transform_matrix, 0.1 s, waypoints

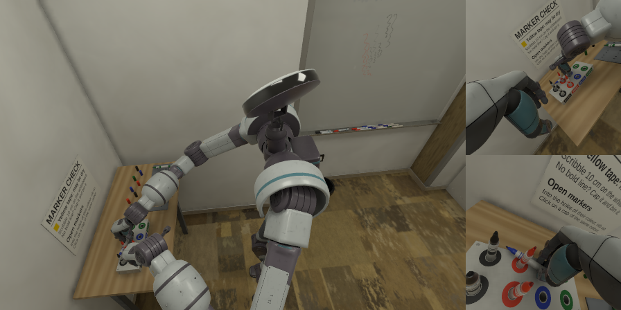R 765 5 861, 0 0 -100, 97 -24 0, 10, tips 21 41 154, 34 72 155, 9 71 154. L 581 227 1045, 0 0 -100, -94 34 0, 40, tips 21 -28 153, 34 -88 154, 9 -88 154. Base. Camera 189 689 2056, -1 -72 -69, -100 6 -5
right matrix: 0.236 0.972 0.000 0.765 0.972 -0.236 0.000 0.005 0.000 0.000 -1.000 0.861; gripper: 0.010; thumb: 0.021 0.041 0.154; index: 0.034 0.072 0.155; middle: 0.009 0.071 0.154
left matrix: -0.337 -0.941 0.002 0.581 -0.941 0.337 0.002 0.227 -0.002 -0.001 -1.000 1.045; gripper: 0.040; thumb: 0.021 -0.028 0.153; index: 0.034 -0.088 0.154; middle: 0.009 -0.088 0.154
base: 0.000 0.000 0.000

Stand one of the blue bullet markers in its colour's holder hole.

right matrix: 0.231 0.973 0.001 0.760 0.973 -0.231 0.002 -0.018 0.002 0.001 -1.000 0.861; gripper: 0.000; thumb: 0.022 0.050 0.151; index: 0.033 0.067 0.153; middle: 0.009 0.068 0.153
left matrix: -0.337 -0.941 0.011 0.581 -0.941 0.337 0.009 0.228 -0.013 -0.007 -1.000 1.045; index: 0.034 -0.088 0.155; middle: 0.009 -0.087 0.154
base: -0.001 0.000 0.001
